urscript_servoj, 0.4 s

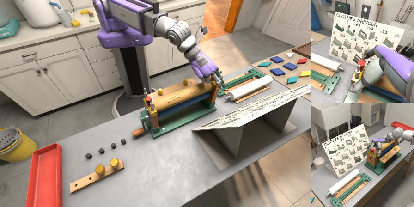R joints -38 88 45 17 -45 17, 523 469 184, -19 44 -88, 92 39 0, 93, tips 15 -10 122, 24 103 119, 6 105 123, -9 31 78, -18 32 70. Torso joints 654. Base. Camera 991 240 586, -65 -4 -76, 2 100 -7
servoj([-0.6659, 1.5344, 0.045, 0.2993, -0.7872, 0.3028])
rq_move(0)
set_thumb([0.015, -0.010, 0.122])
set_index([0.024, 0.103, 0.119])
set_middle([0.006, 0.105, 0.123])
set_ring([-0.009, 0.031, 0.078])
set_little([-0.018, 0.032, 0.070])
set_torso([0.654])
set_base([0.000, 0.000, 0.0000])

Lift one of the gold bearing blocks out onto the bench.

servoj([-0.6686, 1.5143, 0.046, 0.3014, -0.7672, 0.2990])
